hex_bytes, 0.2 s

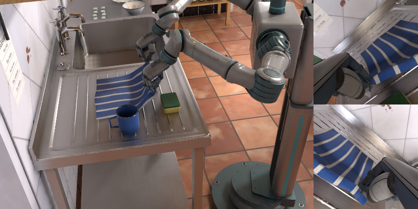R -87 736 1339, -1 100 -3, -99 -2 -13, 0, tips 15 44 122, 23 48 119, 6 44 121, -8 29 64, -17 31 56. L -53 730 1114, 1 100 0, 99 -1 14, 0, tips 16 -43 122, 23 -56 121, 6 -51 124, -8 -29 64, -17 -31 56. Camera 1720, -3 59 81, 100 5 0

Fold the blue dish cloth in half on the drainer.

7F474E70D7E28037FEFFF80080080080080080080080080080080080080080080081B8C472A800800800FF6800800800800800800800800800800800800800800800
